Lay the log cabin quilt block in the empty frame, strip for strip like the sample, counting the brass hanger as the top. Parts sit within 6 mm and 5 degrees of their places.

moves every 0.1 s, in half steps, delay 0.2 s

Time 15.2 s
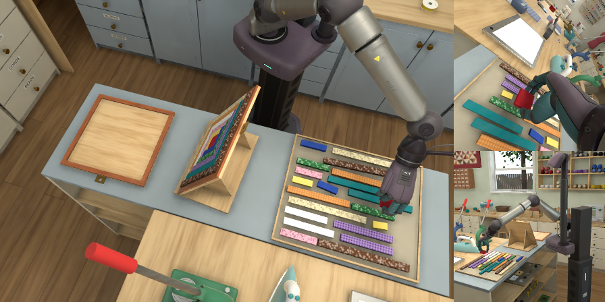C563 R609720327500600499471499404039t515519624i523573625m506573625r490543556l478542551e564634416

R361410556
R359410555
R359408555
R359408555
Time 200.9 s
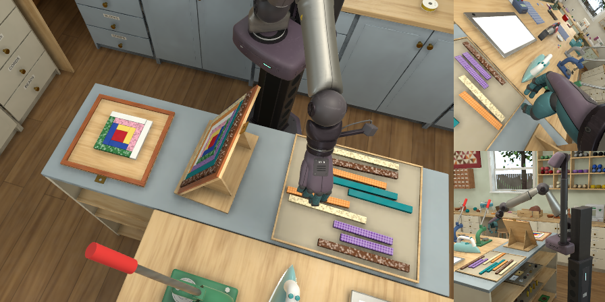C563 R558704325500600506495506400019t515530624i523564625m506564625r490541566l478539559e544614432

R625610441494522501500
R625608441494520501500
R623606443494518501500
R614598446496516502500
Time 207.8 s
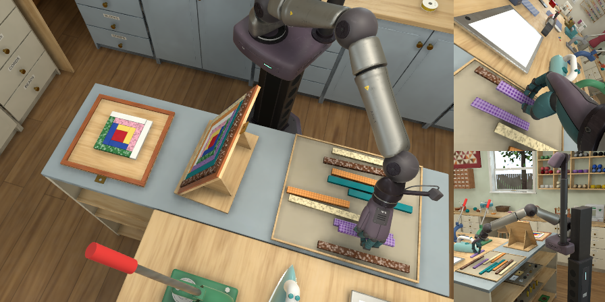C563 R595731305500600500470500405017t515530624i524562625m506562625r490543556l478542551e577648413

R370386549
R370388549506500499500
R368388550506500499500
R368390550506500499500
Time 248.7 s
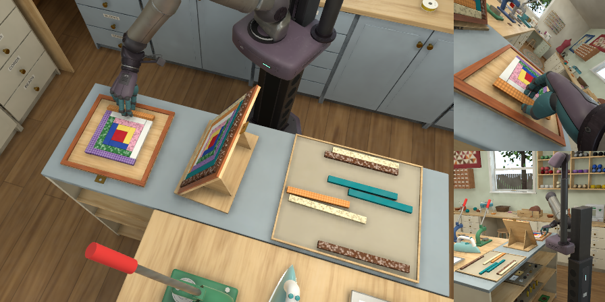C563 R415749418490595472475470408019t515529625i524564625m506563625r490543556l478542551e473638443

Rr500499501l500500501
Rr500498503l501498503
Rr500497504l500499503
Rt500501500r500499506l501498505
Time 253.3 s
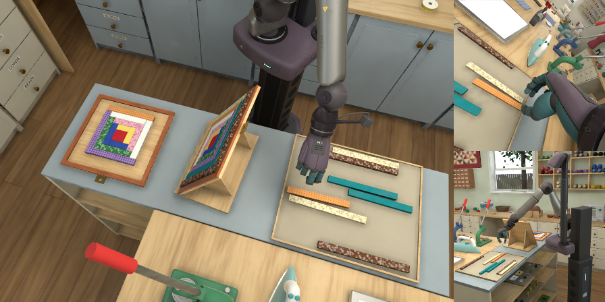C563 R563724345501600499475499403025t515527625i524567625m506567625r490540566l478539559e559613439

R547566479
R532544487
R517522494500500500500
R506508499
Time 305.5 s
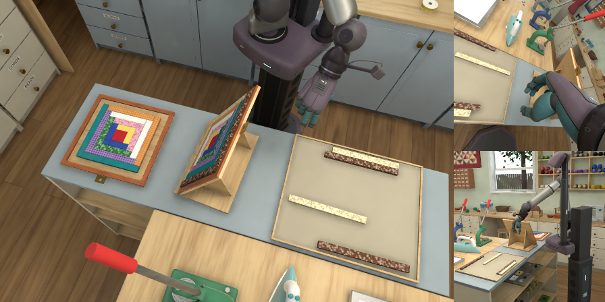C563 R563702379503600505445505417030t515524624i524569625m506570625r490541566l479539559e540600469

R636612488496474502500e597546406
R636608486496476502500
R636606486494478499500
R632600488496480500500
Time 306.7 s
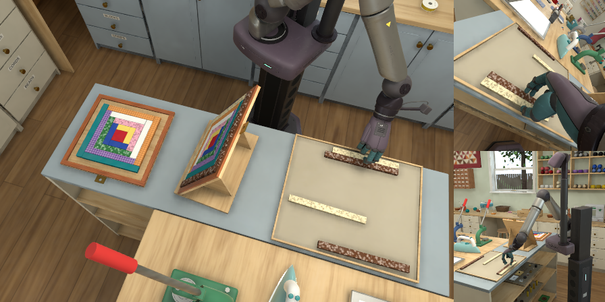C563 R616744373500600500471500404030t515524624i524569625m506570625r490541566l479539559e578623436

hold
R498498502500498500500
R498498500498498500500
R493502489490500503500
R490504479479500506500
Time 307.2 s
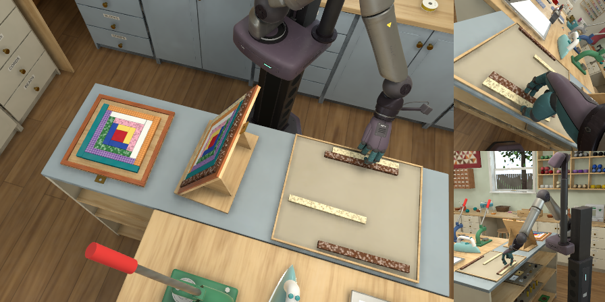C563 R617744373500600500471500404030t515524624i524569625m506570625r490541566l479539559e578624436

R487508470471500509500
R487508468469500509500
R490512477477500508500
R493516487
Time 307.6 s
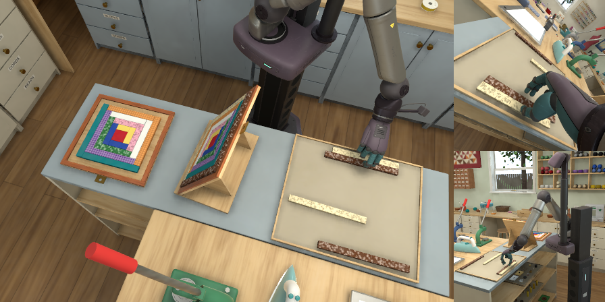C563 R615745369497599489471488405030t515524624i524569625m506570625r490541566l479539559e582625438

R496514496
R498508500498500500500
R498502498
R496500496
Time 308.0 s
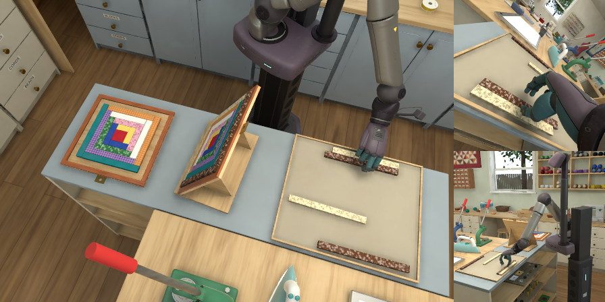C563 R614747366494598481472480406030t515524624i524569625m506570625r490541566l479539559e587629439

R495500491
R495502489
R495502489
R495504491
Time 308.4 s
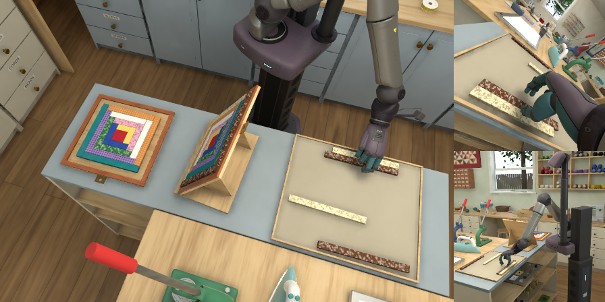C563 R614747365494598481472480406030t515524624i524569625m506570625r490541566l479539559e587629439

R495504491
R495506491
R495504489
R495506489
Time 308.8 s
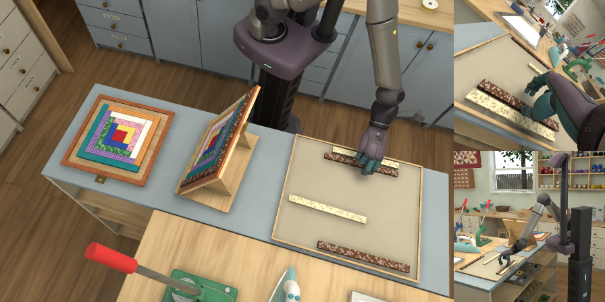C563 R613748363494598481472480406031t515523624i524569625m506570625r490541566l479539559e587630438

R493506487t500503500
R493506487
R493506489t501506500
R493502493t502506499
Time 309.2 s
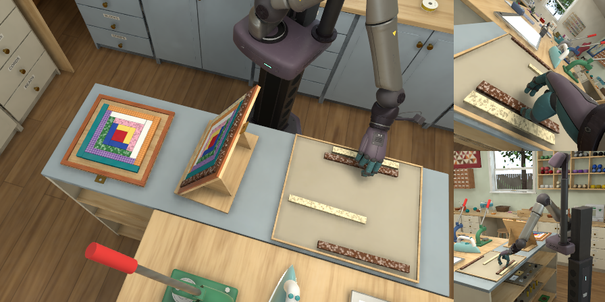C563 R613748362495598482472481406033t514521625i524569625m506570625r490541566l479539559e587630437

R494494499
R497484506
R504480519506500499500
R509482531513500495500t500498501
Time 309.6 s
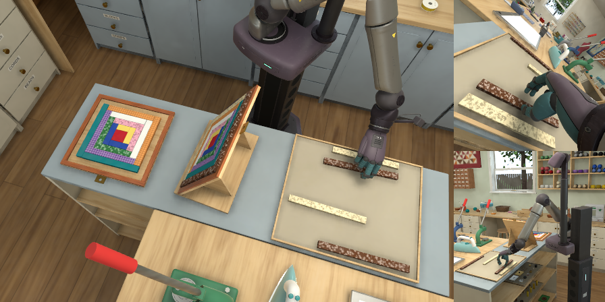C563 R613748361494598482472481406027t515527624i524569625m506570625r490541566l479539559e587631436

R510486539519500494500
R511488543521500492500t500498500
R511488545523500492500
R511490543521500494500t500499500
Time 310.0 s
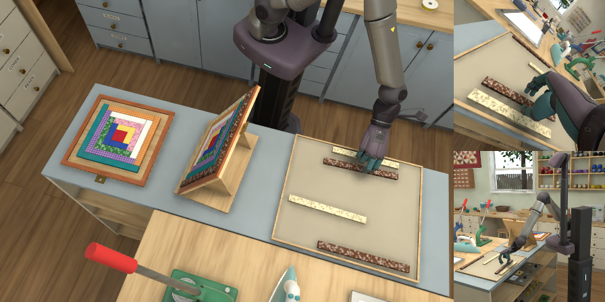C563 R614745366496599488472488405029t515525625i524569625m506570625r490541566l479539559e584627437

R509492533517500496500
hold
hold
hold
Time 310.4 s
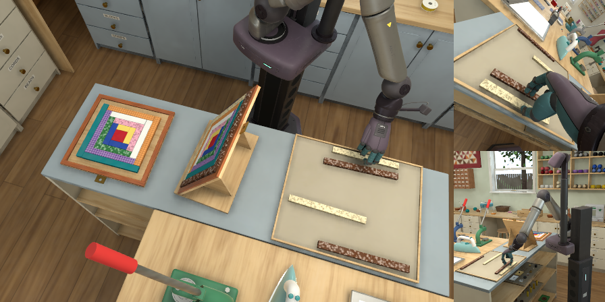C563 R616744372500600499471499404030t515524624i524569625m506570625r490541566l479539559e579624437

hold
hold
hold
R496498502
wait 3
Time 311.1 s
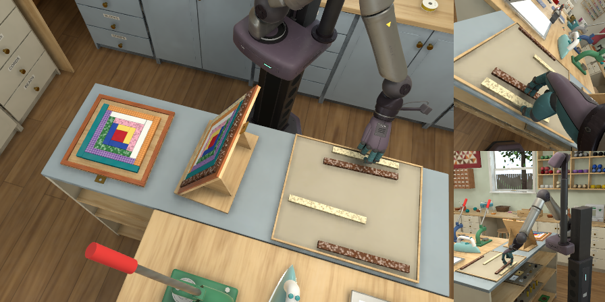C563 R616744373500600500471500404030t515524624i524569625m506570625r490541566l479539559e578624436

R498500500
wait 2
R498504500t500503500i500498500
R500510500t500507498i499496499m500498499r500500499l500500499
R500518500t500502500i500499500m500499500r500499500l501500500
R500522500t500505499i500498500m500497500r500500499l500500499
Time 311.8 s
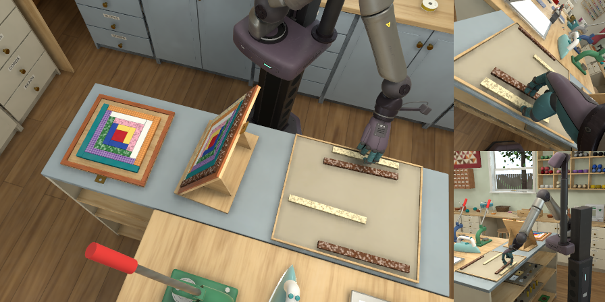C563 R616744373500600500471500404029t515525624i524569625m506570625r490541566l479539559e578624436

R498524500t500499500i500501500m500501500r500500501l500500501
R498524500t500498500m500499500
R496518498i500501500m500500501
R497510494t500498501
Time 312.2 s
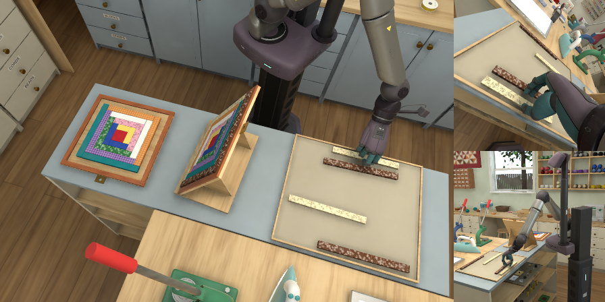C563 R616747372500600500471500404022t515530624i524566625m506567625r490540565l479539559e580626435

R495502489
R495498489
R495500491
R496500496
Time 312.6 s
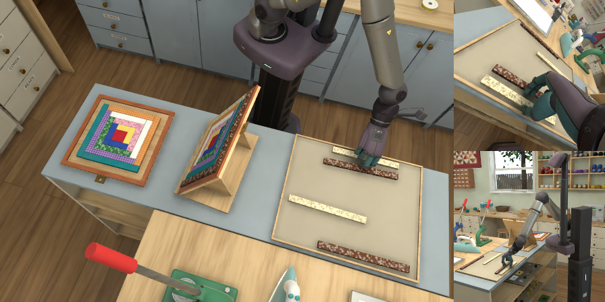C563 R616750371500600500471500404026t515526624i524567625m506567626r490541566l478539560e581627434

R498500502
R499500506m500501500
R501504508
R501508506
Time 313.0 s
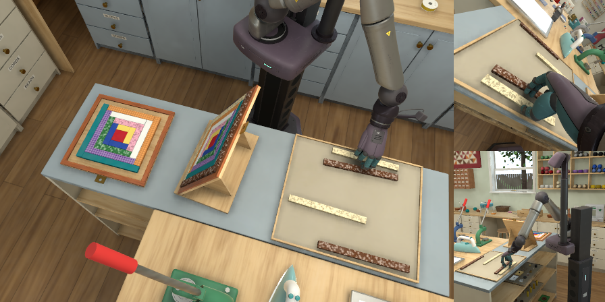C563 R615749370500600500471500404026t515526625i524567625m506567625r490541566l478539560e581627434

hold
hold
hold
Ri500496500m500496500
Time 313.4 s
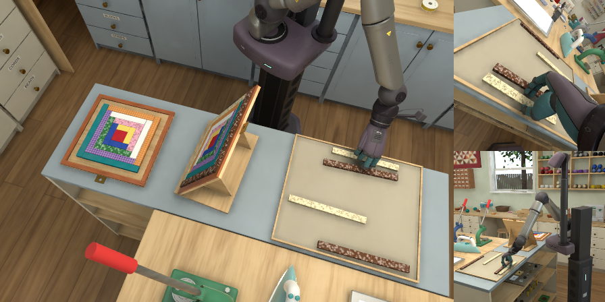C563 R616750371500600500471500404025t515527625i524567625m506567625r490541566l478539560e581628434

hold
Ri500496500m500496500
Ri500496500m500496500
Rt500501500i500496500m500496500
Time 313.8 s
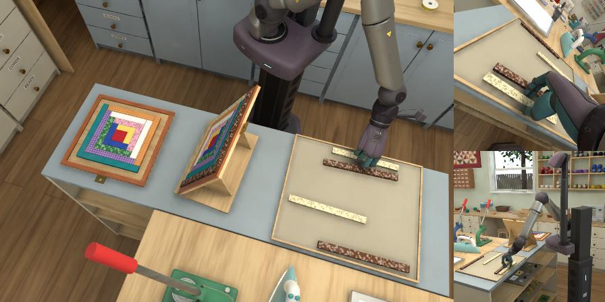C563 R616751371500600500471500404022t515526625i524564625m506563625r490541566l478539560e581628434

Ri500495500m500496500
Rt500502500i500499500m501500500
Rt500507498i500499499m500499499r500500499l500500499
Rt501511497i499497498m500497498r500500497l501500497
Rt501513497i499495498m499495498
Rr500500497l501501497
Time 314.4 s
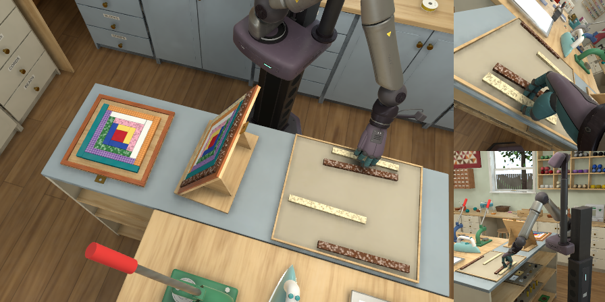C563 R616751371500600500471500404019t515526625i524561625m507560625r490541566l478539560e581628434

Rr500500497l501500497
hold
Rm500494498r500500497l500500498
hold
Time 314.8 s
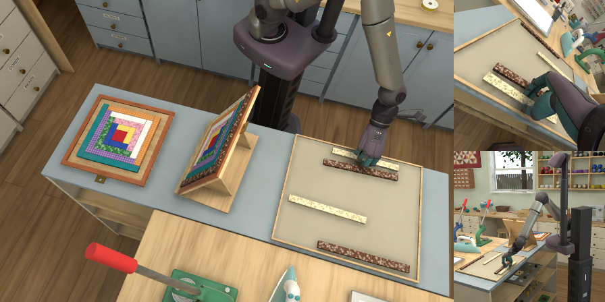C563 R616751371500600500471500404017t515529624i524561625m506560625r490540562l479540556e581628434

Ri499494498r500501497l500500498
hold
R498496502r500501498l500501498
R498488502
R498474502r499501498
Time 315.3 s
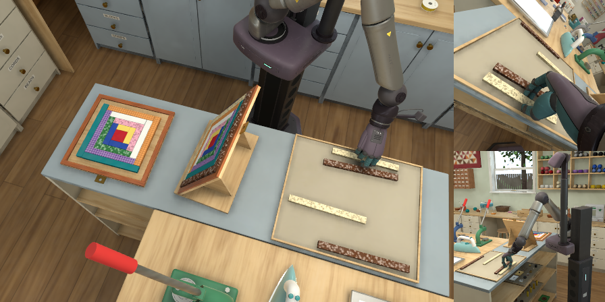C563 R616751371500600500471500404017t515528624i524560625m506560625r490541558l479539553e581628434

R498456502
R498442502i499495499r499501499l500501499
R498436502
R498446502
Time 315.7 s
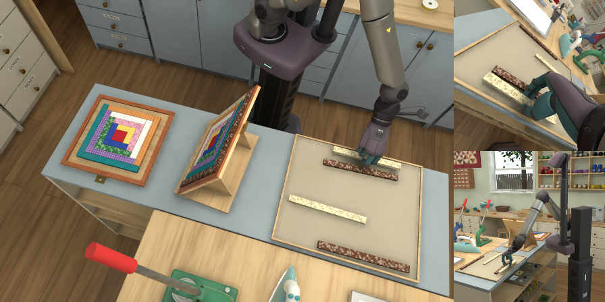C563 R616746371500600500471500404017t515528624i524560625m506560625r490542556l478541552e580626435

hold
R500486502
hold
hold
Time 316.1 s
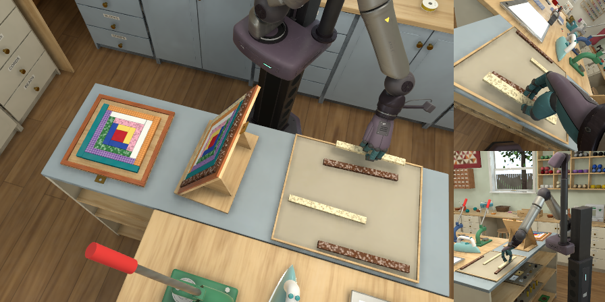C563 R615738371500600500471500404017t515528624i524560625m506560625r490542556l478542551e575621437

hold
R486478502
R470456503
R447426504
R427402506502500498500
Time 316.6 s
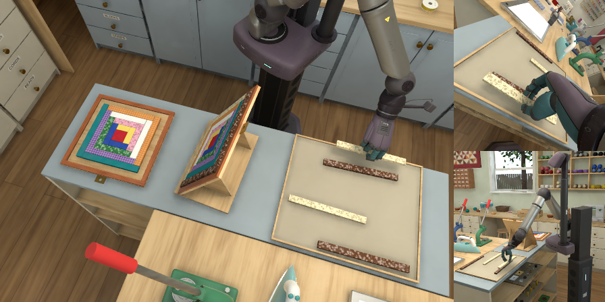C563 R615738371500600500471500404017t515528624i524560625m506560625r490542556l478542551e575621438

R411382509504500498500
R396368511508498497500
R388364512510498497500
R382364514512498497500
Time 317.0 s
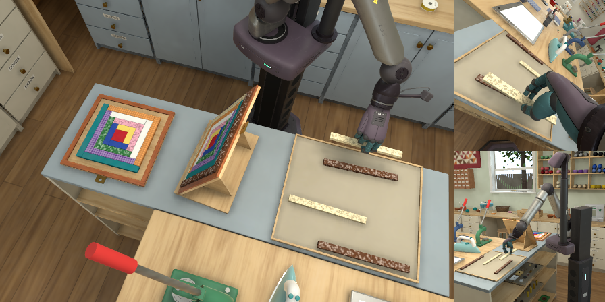C563 R605724372501600501471501404017t515528624i524560625m506560625r490542556l478542551e563612444

R378370515515498496500
R372374517515498496500
R367380520517498494500
R363386522517498496500
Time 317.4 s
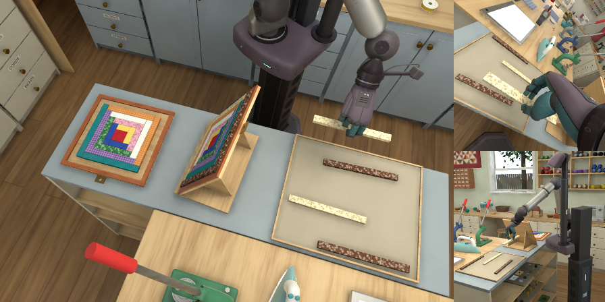C563 R586702374503600507472508404017t515528624i524560625m506560625r490542556l478542551e545602459

R357394525517496496500
R350402526515496496500
R346414530515496496500
R342424533513496495500
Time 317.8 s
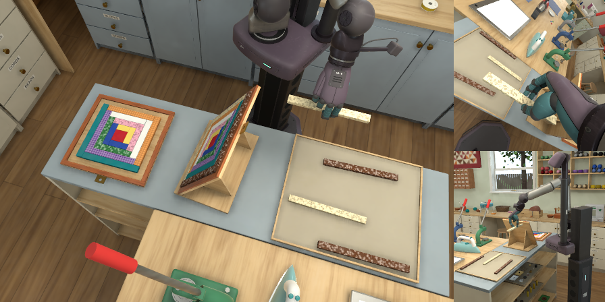C563 R564683377506599516473517405017t515528624i524560625m506560625r490542556l478542551e537600475

R335438535510498497500
R331452538508498497500
R329470542
R328486546502498500500
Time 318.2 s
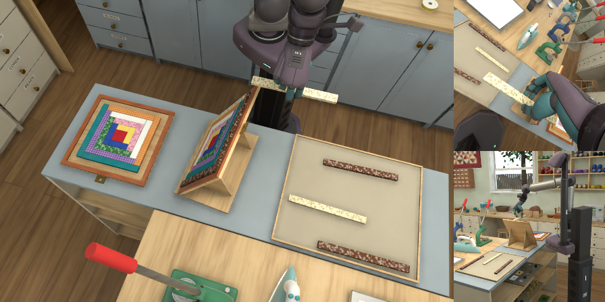C563 R539670382508597523475524406017t515528624i524560625m506560625r490542556l478542551e536600485

R328504550
R330520552498498502500
R332538552494498503500
R337554553491500505500
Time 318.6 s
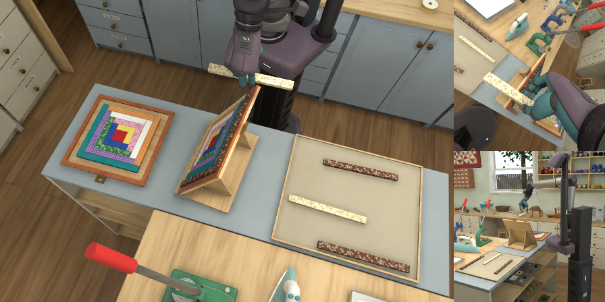C563 R511666389509596525476527407017t515528624i524560625m506560625r490542556l478542551e537600486

R341568554487500507500
R347580554485500506500
R353588555483500506500
R361598556483500506500
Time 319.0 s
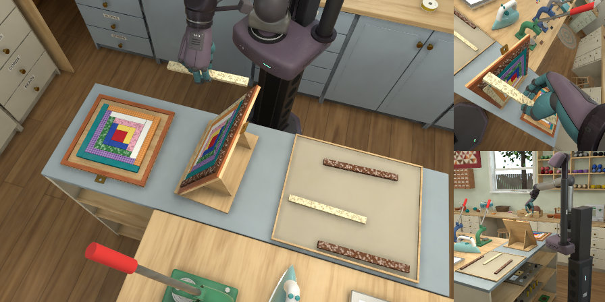C563 R483674397507597521476522405017t515528624i524560625m506560625r490542556l478542551e536600481

R367606556483502508500
R371614555481502508500
R378620553481502508500
R382626552481500508500e386540421
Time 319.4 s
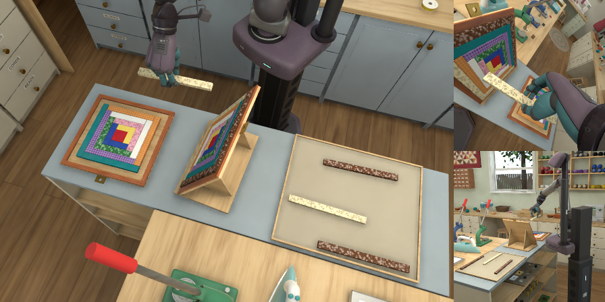C563 R460690405505599512476513404017t515528624i524560625m506560625r490542556l478542551e530601468

R388632550483500508500
R392634551485500508500
R400636548487500507500
R407632544489500505500
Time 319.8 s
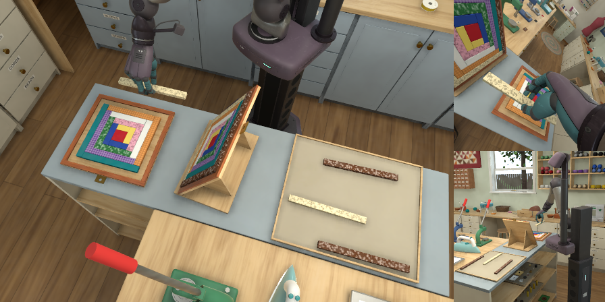C563 R440710412501600502475502403017t515528624i524560625m506560625r490542556l478542551e512606455

R420622538492500503500
R432604531494500503500
R451580523e424564494
R466558517
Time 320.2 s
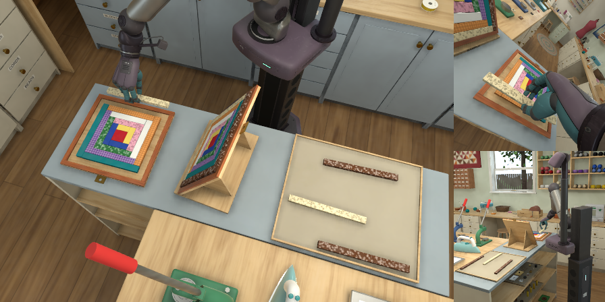C563 R424732420499600496475496403017t515528624i524560625m506560625r490542556l478542551e489619451

R481534510
R491516505
hold
hold
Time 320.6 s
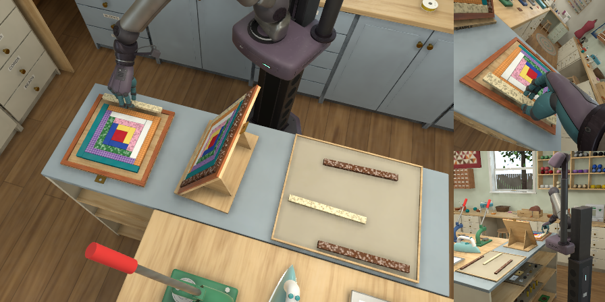C563 R416744423498600495475494403017t515528624i524560625m506560625r490542556l478542551e479628450

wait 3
R504498500
R506498501
hold
hold
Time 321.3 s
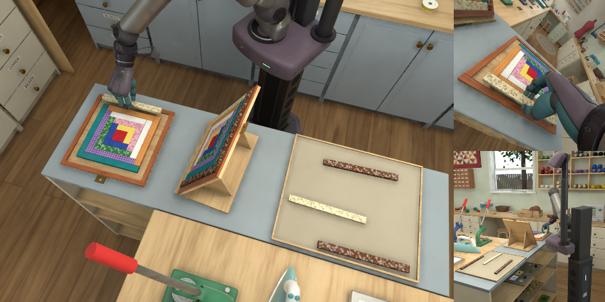C563 R416744423498600495475494403017t515528624i524560625m506560625r490542556l478542551e478628450

hold
hold
R500508502
R500518502498498498500
R500524502
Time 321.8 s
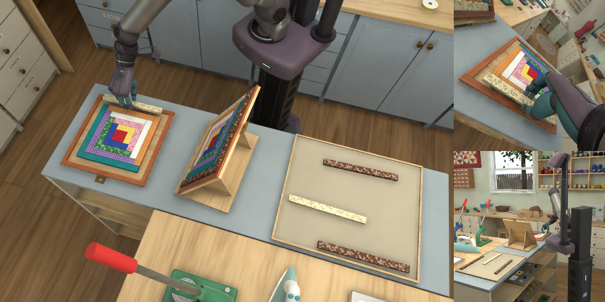C563 R417744423498600495475494403017t515528624i524560625m506560625r490542556l478542551e479628450

R500522502
R500512498
R500506496
R501500494
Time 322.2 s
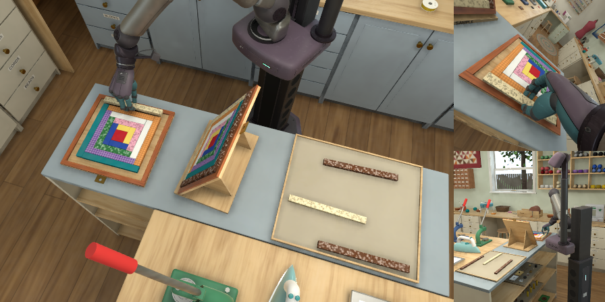C563 R416748423499600494475494403017t515528624i524560625m506560625r490542556l478542551e476630450

R501500494498500502500
R502500498487500505500
R504504504477500508500
R503502508477500508500
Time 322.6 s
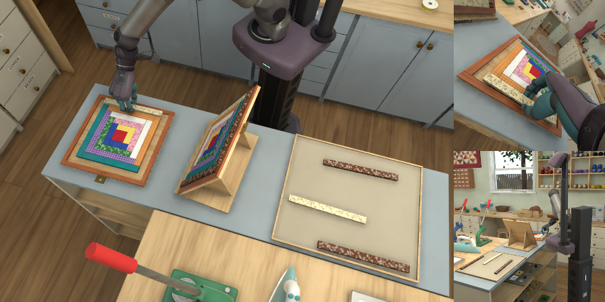C563 R416749422498600493476493403017t515528624i524560625m506560625r490542556l478542551e476631450

Rt501508498i500496499m500496498r500501500
Rt500503499i500499499m500499499r500501500
Rt500499500i500501500m500501500r500499500
R502500502t500497500i500503500m500503500r500499500
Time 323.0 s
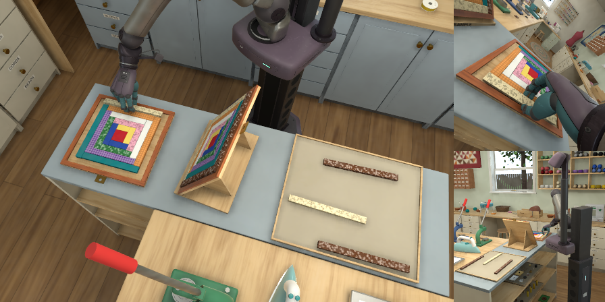C563 R416749422495598483476482405017t515528624i524560625m506560625r490543556l478542551e473632455

Rt500496500i500504500m500504500
hold
hold
Rt500496500
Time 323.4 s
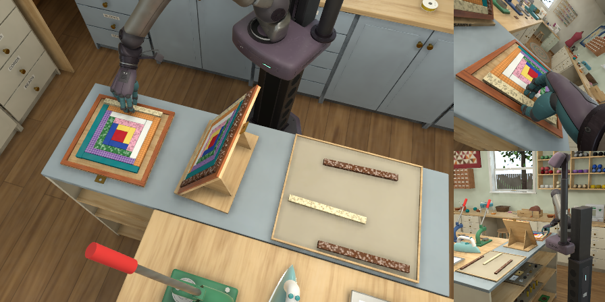C563 R416749422495598482476481405022t515526624i524564625m506563625r490542556l478542551e473632455

hold
hold
Rt500496501
hold
Rt500496501
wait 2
R502488502t500496501
R504476500t500495501i500503500m500504500r500499502l500499501
R517466492r500497503l501497503
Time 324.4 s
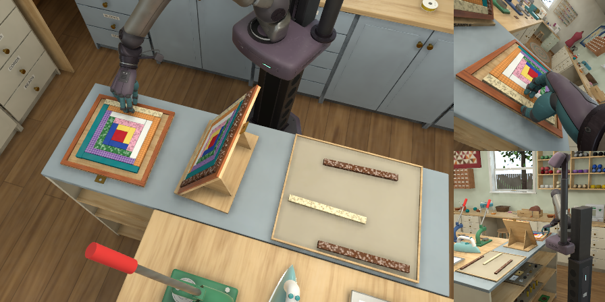C563 R416749422495598482476482405025t515524624i524565625m506564625r490542556l478542551e473632455

R536458482t500503499r500499506l501498505
R562446466t500505499
R581430454500500498500r500500504l500500502
R600416444r500500502l500500502e601424493
